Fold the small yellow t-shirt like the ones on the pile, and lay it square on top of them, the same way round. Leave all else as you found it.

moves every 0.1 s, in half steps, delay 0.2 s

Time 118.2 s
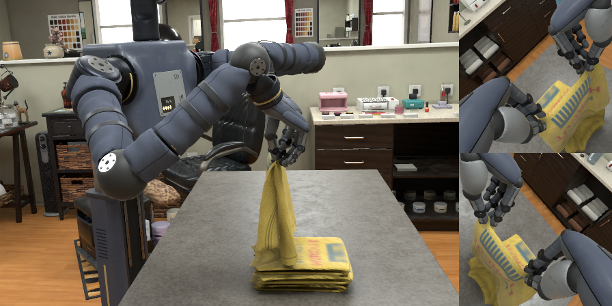C513 R523560497483597515593511535000t516539624i523550626m506550626r487547621l472549609e448559468 L525560528481597487413490548000t516460625i522445627m504447627r488453622l472451609e558516613

R466498504500500500500 L462498504e493488478
R460502503 L459502504
R455504504501500498500 L455504504
R453504503 L451506501
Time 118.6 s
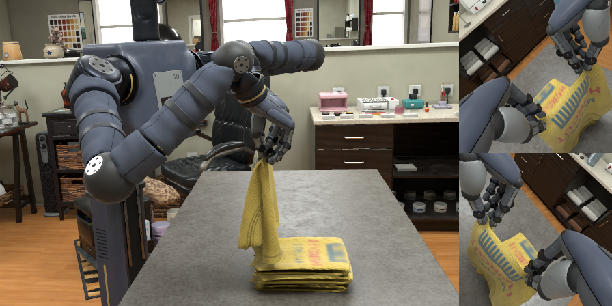C513 R515560498484598515593510535000t516539624i523550626m506550626r487547621l472549609e442560467 L517559528483598487413491549000t516460625i522445627m504447627r488453622l472451609e557514609

R453504503 L451504501
R456504502 L454504501
R457504503500500500500 L460504503501500498500
R462504504 L463506505
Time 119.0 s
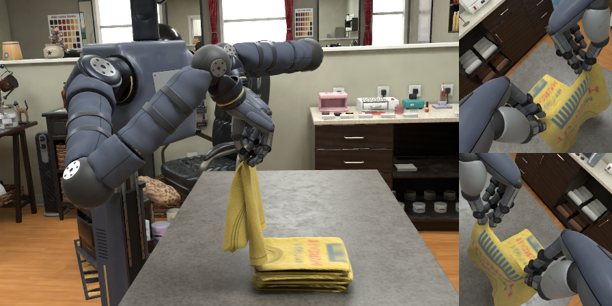C513 R505561499485598515593509535000t516539624i523550626m506550626r487547621l472549609e433561465 L507560529483598487413491549000t516460625i522445627m504447627r488453622l472451609e554514602

R466508504 L469508504
R472510503500500500500 L475510502
R477516502 L480516501
R482522502 L482524502
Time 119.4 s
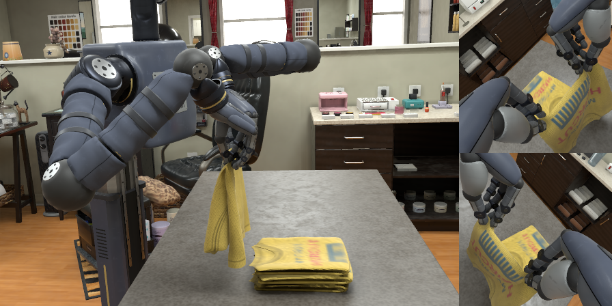C513 R498562499485598515593509535000t516539624i523550626m506550626r487547621l472549609e424562464 L500562529483598487413491548000t516460625i522446627m504447627r488453622l472451609e551514595

R484528502 L483528503e491510485
R487530501 L486530503e493508488
R487530501 L489530502
R490526501 L489528502
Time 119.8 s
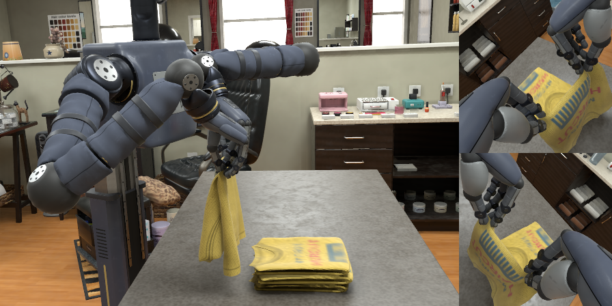C513 R494567500485598515593508535000t516539624i523550626m506550626r487547621l472549609e417563465 L496567530483598487413492548000t516460625i522446627m504447627r488453622l472451609e550516592

R494518501 L492520502
R497510501
hold
hold
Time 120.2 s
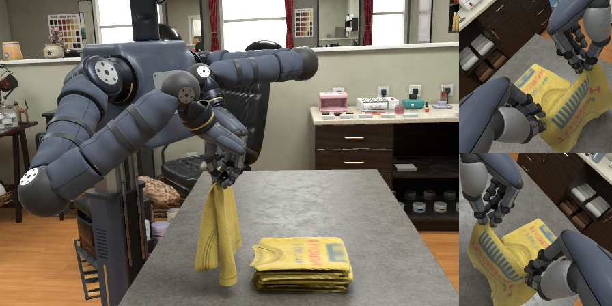C513 R492572500485598515593509535000t516539624i523550626m506550626r487547621l472549609e412565466 L494572530483598487413491548000t516460625i522445627m504447627r488453622l472451609e549519590

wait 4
R502500501 L503500499
R510500499 L510502499
R520502499 L520504499
R524504499 L526506500
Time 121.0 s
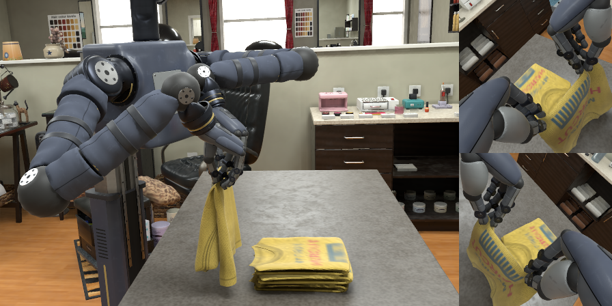C513 R492572500485598515593509535000t516539624i523550626m506550626r487547621l472549609e412565467 L494572530483598487413491548000t516460625i522446627m504447627r488453622l472451609e549519590

R526504500 L526504500
R527504499 L527504499
R527504499 L528504497499500502500
R528504497499500502500 L530504498
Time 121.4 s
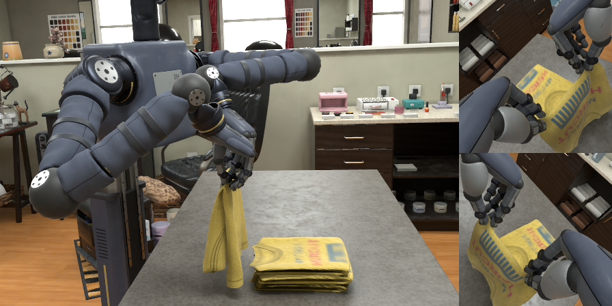C513 R497573500485598515593509535000t516539624i523550626m506550626r487547621l472549609e417566467 L499573530483598488413491548000t516460625i522446627m504447627r488453622l472451609e551520594

R530504498 L532504499
R533506498 L533506500
R532506499 L534506499
R533506498500500500500 L533506498499500502500
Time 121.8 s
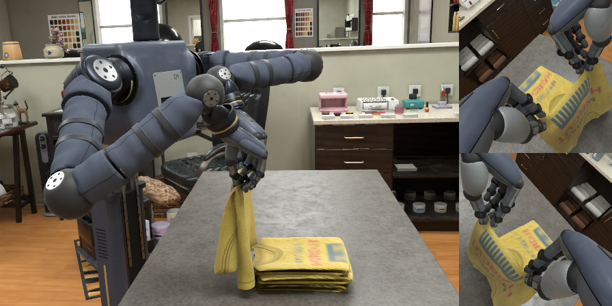C513 R503574499484598515593510535000t516539624i523550626m506550626r487547621l472549609e423567467 L505574529482598487413491549000t516460625i522446627m504447627r488453622l472451609e554521599

R534508496501500503500 L534506499501498503500e512500529
R537508498 L537508498501498503500e512498529
R539506499499500502500 L538508496501500503500
R540506497499500502500 L537510498501500503500
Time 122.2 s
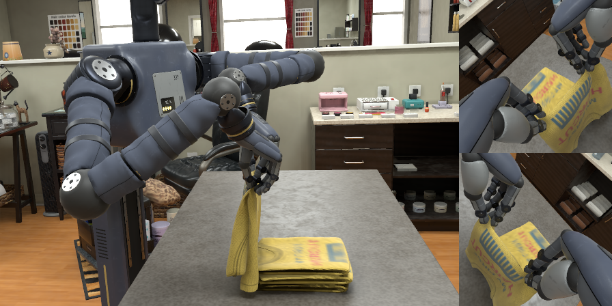C513 R510576498483597515593511535000t516539624i523550626m506550626r487547621l472549609e430568468 L512576529481597487413490548000t516460625i522445627m504447627r488453622l472451609e556521605

R537510498501500503500 L536512500499500504500
R538510496501500503500 L537510498
R537512498501500503500 L539510499501500503500
R537512498501500503500 L537512498501500503500
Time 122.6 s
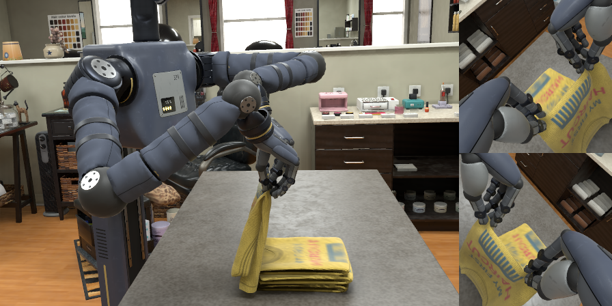C513 R519578498481597515593513535000t516539624i523550626m506550626r487547621l472549609e438568470 L521578528479597487413487548000t516460625i522446627m504447627r488453622l472451609e558523611

R540514497499500502500 L538514496499500504500
R540516497498500503500 L538516496
R537520498499500504500 L538516496501500503500e503502517
R538520496501500503500 L538518496501500503500
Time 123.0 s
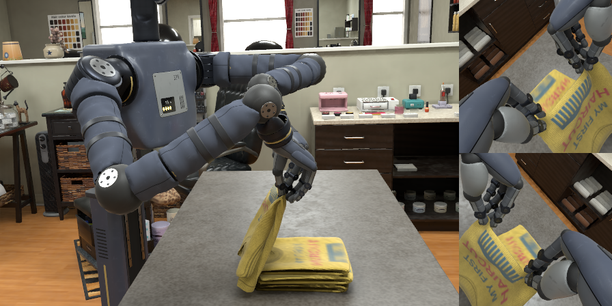C513 R527581497478596515592515535000t516539624i523550626m506550626r487547621l472549609e446567472 L529581527476596488414485548000t516460625i522446627m504447627r488453622l472451609e559525616

R537520495501500503500 L535520497499500504500
R537522495501500503500 L534524499499500504500
R535524497499500504500 L534524499
R533524498 L533526500501500503500
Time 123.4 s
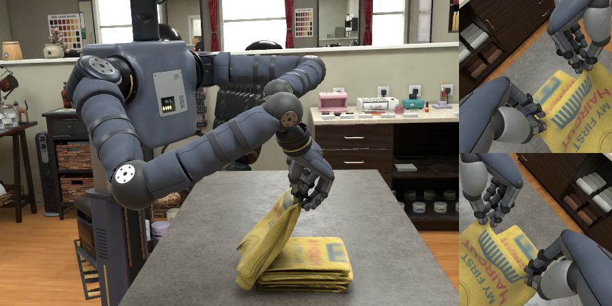C513 R535585496475596516592518536000t516539624i523550626m507550626r487547621l472549609e452566475 L537585527473596488414482548000t516460625i522446627m504447627r488453622l472451609e560526619

R531522496499500502500 L534524499499500504500
R531524496501500503500 L533522498499500504500
R531524496499502504500 L530524498499500504500
R530524498499502504500 L528526497499500504500
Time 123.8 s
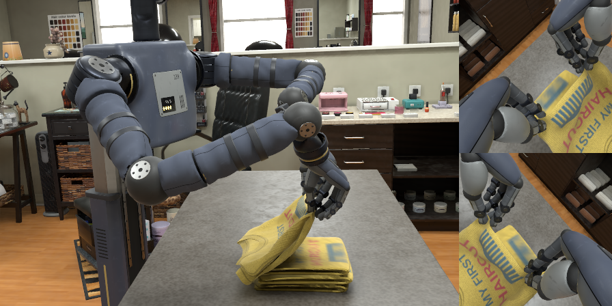C513 R542590496473595516591520536000t516539624i523550626m507550626r487547621l472549609e459565478 L545590526471595488415480548000t516460625i522446627m504447627r488453622l472451609e560530622

R527526499499500504500 L528526497499500504500
R524528499499500504500 L528526497501500506500
R524528499 L527526496e498508499
R523526498501502503500 L524526496501500503500e498508499
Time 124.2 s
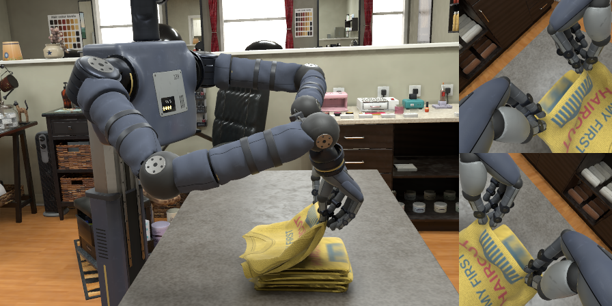C513 R548596495469594516590524535000t516539624i523550626m507550626r487547621l472549609e465564481 L551596526467594488416477549000t516460625i522446627m504447627r488453622l472451609e560533623

R520526499499500504500 L523528498499500504500e498510499
R518526498499500504500 L520528499499500504500
R520524499499500504500 L520524499499500504500
R520524499501502503500 L518524498
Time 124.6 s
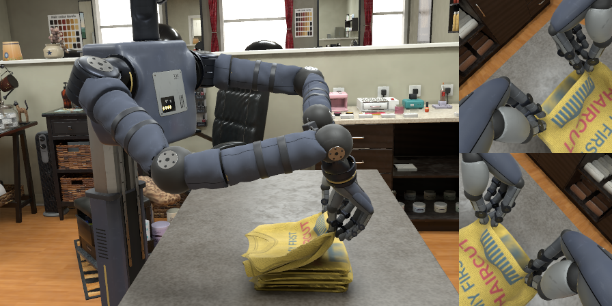C513 R553602495466593516590527535000t516539624i523550626m507550626r487547621l472549609e470562484 L556602525464593488417474549000t516460625i522446627m504447627r488453622l472451609e559535622

R517524499501502503500 L517526499501500503500
R514524500499500504500 L516526501502502504500
R512524500499500504500 L514522500499502504500
R512522500 L512520500499500504500
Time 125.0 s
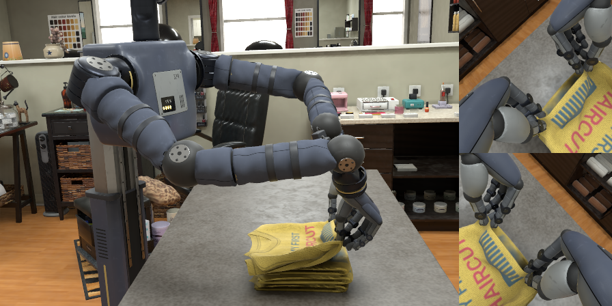C513 R557607495464591517589529534000t516539624i523550626m507550626r487547621l472549609e475560488 L559607525461592489418471549000t516460625i522446627m504447627r488453622l472451609e559538622

R510518499499500502500 L509520501
R507510500 L506512499
hold
hold
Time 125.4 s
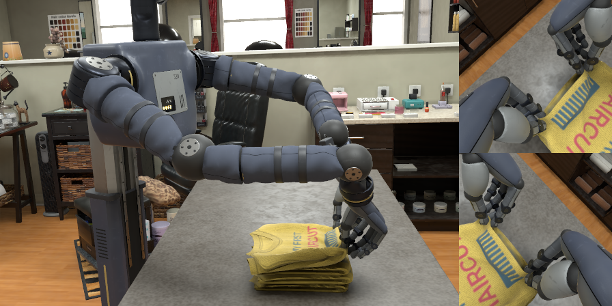C513 R559611495462591517589531534000t516539624i523550626m507550626r487547621l472549609e480558492 L562611525459591489419469549000t516460625i522446627m504447627r488453622l472451609e558541621

hold
R503498499t502527487i496484492m498492495r500502501l500502500 L503498499t500485495i498509497m500505497r499498500l500498501
R506496499t501512495i498497498m498501498r500508501l499508501 L507496500t500497497i499501498m500497498r499493500l499493501
R509494501t499494500i498511500m498515501r500519502l499520501 L510494499t499509499i499491499m500490498r500483500l499484501
R512494500501500496500t499486501i498515500m500512500r500518500l500515500 L513494499499500497500t499514500i500490499m500488499r500486500l500484500
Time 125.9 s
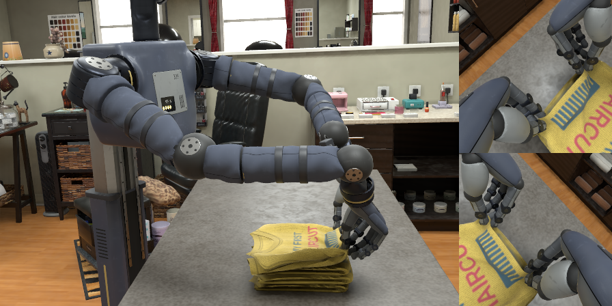C513 R559611495461591517589531534000t516539624i523550626m506550626r487547621l472549609e480557492 L562612525459591489418469549000t516460625i522445627m504447627r488453622l472451609e558541621

R516494498500500493500t500484501i498516499m500514499l501511499 L516492498500500493500t499514500i500488499m500489500r501492499l501490499
R516492498498500492500t500491500i499508499m500506499l501505499 L516488498499500490500t500507500i500494500m500495500r500494500l501494499
R516484498499500490500t500497500i500502500 L517484499498500489500t500502500
R516478498500500486500i500499500 L517480499499500487500
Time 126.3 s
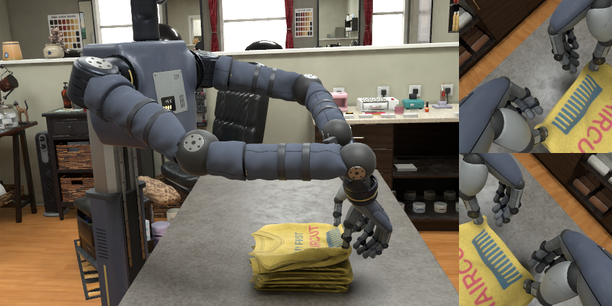C513 R562610494464592517589529534022t515529624i521566626m504564625r487566622l472567610e482556493 L565611524461592489418471549023t515472624i521435625m504434625r487437622l472434609e558540621

R514470497499502483500t500501500 L514470500498500484500t500499500
R508462498498500482500t500501500i500499500 L510460499498500482500e507468504
R500450500499500480500 L501450498500500478500e506466502
R492442502498500477500 L491444499498500477500t500499500e505468503
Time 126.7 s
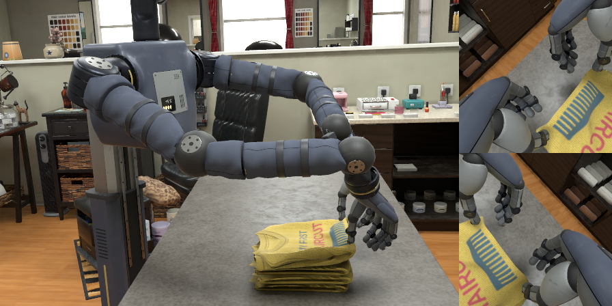C513 R566606494473595517592520534027t515526624i521568625m504567625r487567622l472570609e480557492 L569606524470595488415480549027t515475624i521432626m504433625r487433622l472430609e559538621

R480440501498500477500 L480440501498500477500
R473444501498500477500 L475442505498500477500t500499500
R480466501 L481464504
R493488500 L493488500
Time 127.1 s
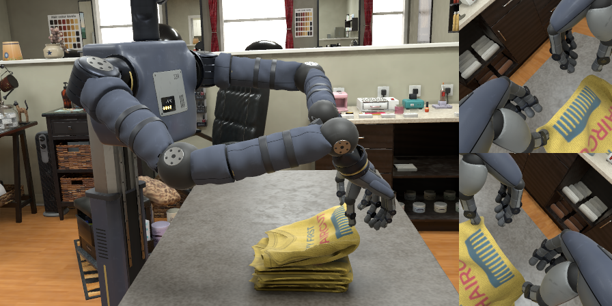C513 R565594494488598515594506534026t515526624i521567625m504567625r487567622l472570609e472561485 L568595524486598487413494549026t515474624i521432626m504433625r487433622l472430609e560531622

L501500498500500500500
hold
hold
L497500501
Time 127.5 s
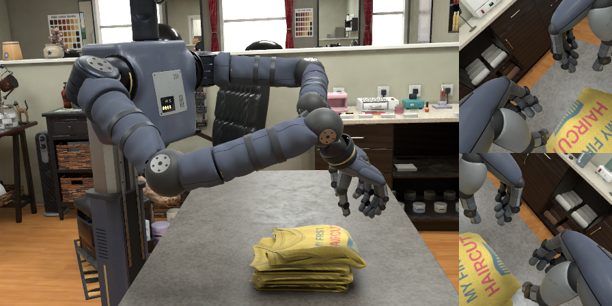C513 R562590494494599514594501534026t515526624i521567625m504567625r487567622l472570609e468563483 L566590524492599486413500549026t515473624i521432626m504433625r487433622l472430609e560529623

hold
hold
L499502502
hold
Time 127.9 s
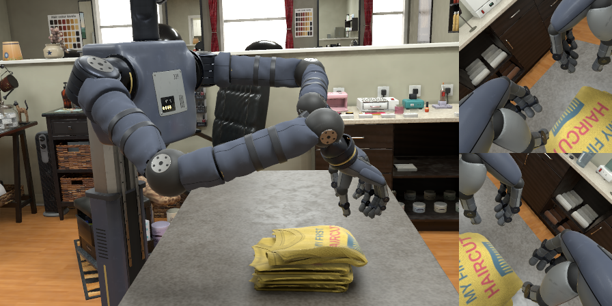C513 R563590494494599514594501534026t515526624i521567625m504567625r487567622l472570609e468563483 L566590524492599486413500549026t515473624i521432626m504433625r487433622l472430609e560529623

hold
hold
hold
R487492498501500496500t500491500i500509500m500509500r500509500l500509500 L487490498499502497500t500509500i500492500m500492500r500491500l500492500
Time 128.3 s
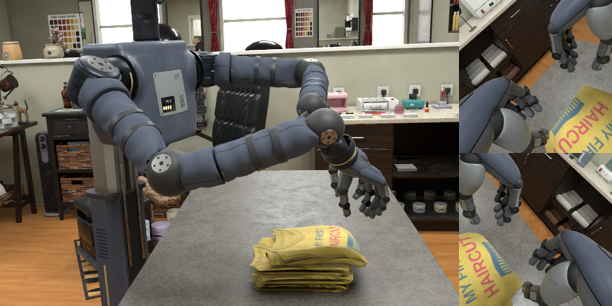C513 R563590494494599514594501534026t515526624i521567625m504567625r487567622l472570609e468563483 L565591524492599486413500549026t515473624i521432626m504433625r487433622l472430609e560529623

R472482499500500493500t500483500i500517500m500516500r500518500l500517500 L473480501501502496500t500517500i500484500m500484500r500485500l500484500
R461476498500500493500t500476500i500523500m500519501r501518501l500521498 L460476503500500493500t500523500i500477500m500481501r500479500l500481500
R455476499500502493500t500474500i500525500m500525500r501521500l500521495 L455476504498500492500t500524500i500475500m500476500r500480501l501481496
R451478501498502492500t500480499i500519499m500523499r500520499l500516494 L453478505499500490500t500522498i500482499m500476499r500477500l501484494
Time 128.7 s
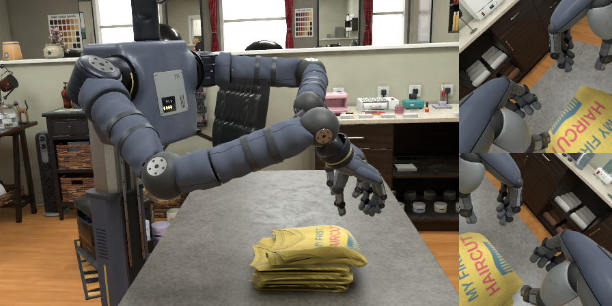C513 R560589494496599514594498534043t515518624i521576626m504576625r487577622l472580610e464565481 L563589525493599486413501550042t515482625i521424626m504424625r487424622l472421609e560528622

R451480501498500492500t500487498m500516499l500510495 L452480507501500491500t500514498m500483499r500484499l500488495e498484484
R450482500500500493500i500505499r500509499 L451484509500502493500i500494499e499484487
R448486499502500494500 L450486510499502494500m500498500r500497499l500497498
R448488499501500496500 L447490511501502496500t500501500l500498499
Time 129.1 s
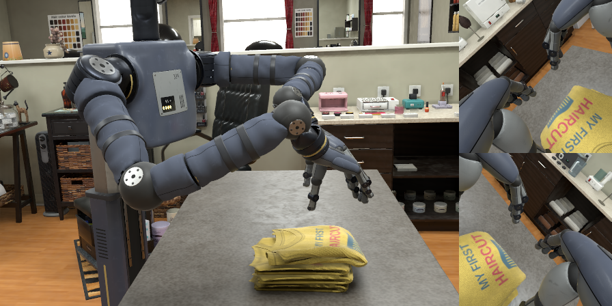C513 R550584494503599513594493533096t515491624i521603625m504604625r488602622l472602604e454568477 L553584526500599486414507550096t515510623i521399625m504395625r487396622l472398604e560526620

R450488500499500497500r500501500 L447490511
R451492499 L451492513501500498500
R452496500501500498500 L452494514499500497500e497498483
R458498499 L456496512e496492481
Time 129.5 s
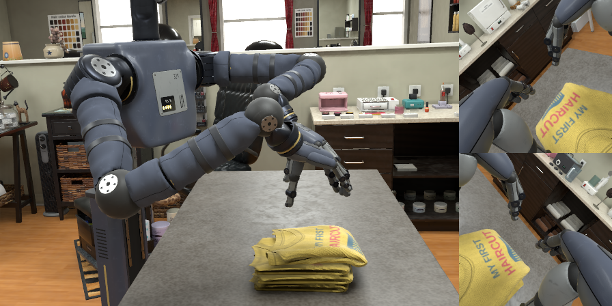C513 R541581494507599513594489533096t515488623i521604625m504606625r488606622l472602604e443571474 L544582527504599485415511551096t515512623i521395624m504394625r487393621l472397603e559525618

R464500500 L463498509501502498500e497496483
R478500500500500500500 L478500505
L493500500500500500500
hold
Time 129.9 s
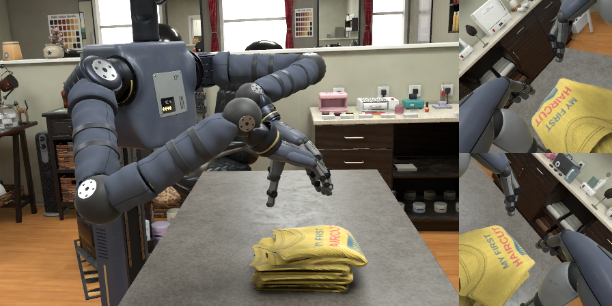C513 R530580494508599513594488532096t515488623i521604625m504606625r488607622l472602604e435572472 L534581530505599485415512551096t515512623i521395624m504394625r487393621l472396602e559524614

R502500501 L502500501
hold
hold
hold
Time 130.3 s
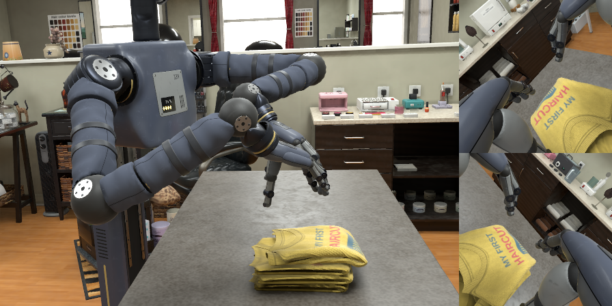C513 R530580494508599513594488532096t515488623i521604625m504606625r488607622l472602604e433572472 L533581530505599485415512551096t515512623i521395624m504393625r487393621l472396602e559525613

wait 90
B500500501
B500500511
B500500528
L502500504 B500500542
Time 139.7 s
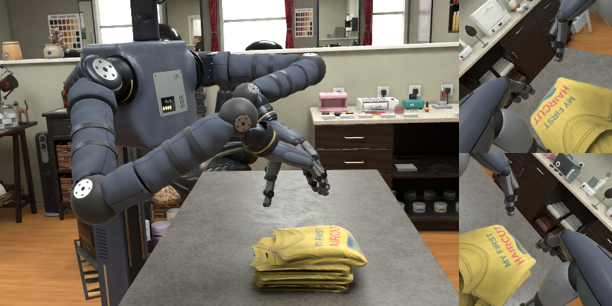C513 R530580494508599513594488533096t515488623i521604625m504606625r488607622l472602604e434572472 L533581531505599485415512551096t515512623i521395624m504393625r487393621l472396602e559525614

R504500505 B500500545
B500500535
B500500517
R494498494 L496500495
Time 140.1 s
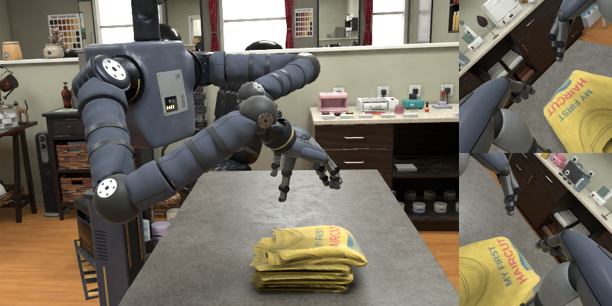C513 R540580504507599514590488542096t515488623i521604625m504606625r488607622l472602604e446572473 L539581541507599486410512542096t515512623i521395624m504393625r487393621l472396602e556525627

L496500492
hold
hold
R502500504
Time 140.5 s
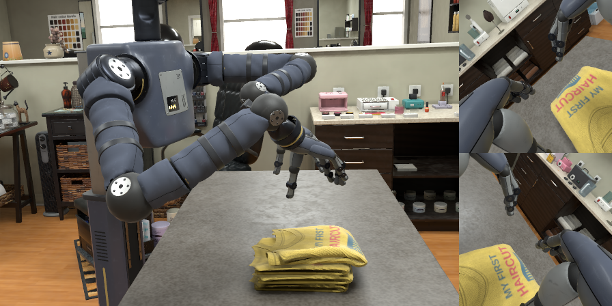C513 R542580507506599514589488545096t515488623i521604625m504606625r488607622l472602604e450572473 L540581544507599486409513540096t515512623i521395624m504393625r487393621l472395602e555525630

hold
hold
hold
hold
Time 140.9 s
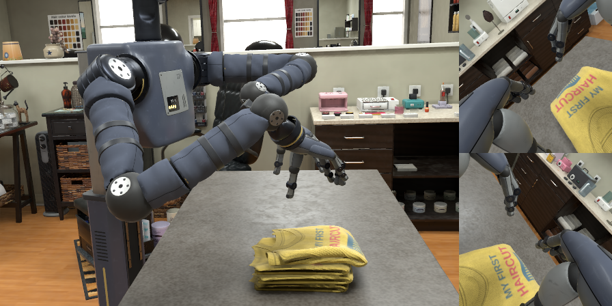C513 R542580507506599514589488545096t515488623i521604625m504606625r488607622l472602604e450572473 L540581544507599486409512540096t515512623i521395624m504393625r487393621l472395602e555525630

hold
hold
hold
hold
